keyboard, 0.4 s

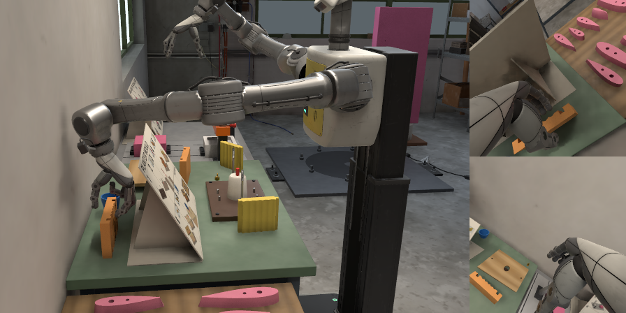R -182 203 1816, 0 100 0, -99 0 -13, 104, tips 9 -10 133, 25 112 135, 7 113 135, -11 113 131. L -328 528 1166, -37 93 -5, -92 -37 -12, 45, tips 14 -20 134, 25 -81 135, 7 -82 135, -11 -44 71. Base. Camera 1448, 0 31 95, 100 -1 0

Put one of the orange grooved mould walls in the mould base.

L> d1 f25
